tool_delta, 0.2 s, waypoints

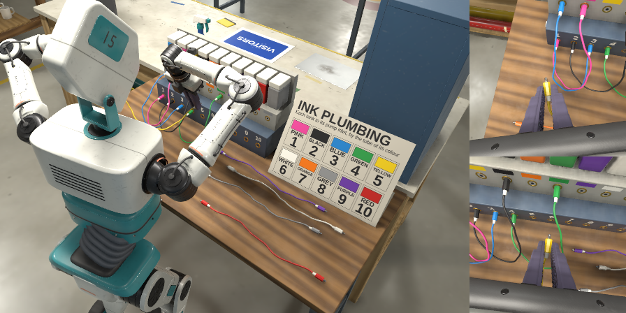R -115 889 1219, 23 93 29, 78 0 -62, 13. L -379 863 1312, 12 93 35, 95 0 -33, 13. Base. Camera 1071, 2 69 73, 100 -3 0

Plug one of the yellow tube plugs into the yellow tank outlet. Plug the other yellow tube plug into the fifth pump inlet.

R508485531501501499487 L510492507497500508487 B500500500
